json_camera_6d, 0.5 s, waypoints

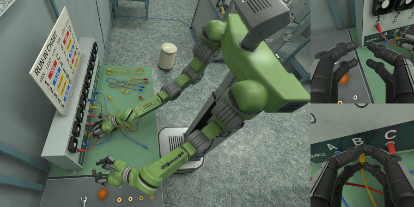R -364 165 897, -89 40 24, -9 -66 74, 0, tips 18 -3 146, 18 6 147, -18 8 146, -18 -8 146. L -237 280 658, -85 8 52, 27 -78 56, 15, tips 18 16 146, 18 -16 147, -18 -16 147, -18 16 146. Base. Camera 941, 11 -56 -82
{"right": {"position": [-0.364, 0.165, 0.897], "rotation": [-0.456, -0.637, -0.622, -0.091, -0.661, 0.744], "gripper": 0.000, "thumb": [0.018, -0.003, 0.146], "index": [0.018, 0.006, 0.147], "middle": [-0.018, 0.008, 0.146], "ring": [-0.018, -0.008, 0.146]}, "left": {"position": [-0.237, 0.280, 0.658], "rotation": [-0.446, -0.618, -0.647, 0.269, -0.782, 0.562], "gripper": 0.015, "thumb": [0.018, 0.016, 0.146], "index": [0.018, -0.016, 0.147], "middle": [-0.018, -0.016, 0.147], "ring": [-0.018, 0.016, 0.146]}, "base": [0.000, 0.000, 0.000]}

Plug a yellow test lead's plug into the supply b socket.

{"right": {"position": [-0.383, 0.165, 0.894], "rotation": [-0.456, -0.637, -0.621, -0.091, -0.661, 0.745], "gripper": 0.000, "thumb": [0.018, 0.030, 0.122], "index": [0.018, -0.040, 0.107], "middle": [-0.018, -0.035, 0.111], "ring": [-0.018, 0.035, 0.111]}, "left": {"position": [-0.236, 0.279, 0.658], "rotation": [-0.446, -0.618, -0.648, 0.269, -0.783, 0.561], "gripper": 0.015, "thumb": [0.018, 0.016, 0.147], "index": [0.018, -0.016, 0.147], "middle": [-0.018, -0.016, 0.147], "ring": [-0.018, 0.016, 0.146]}, "base": [0.000, 0.000, 0.000]}
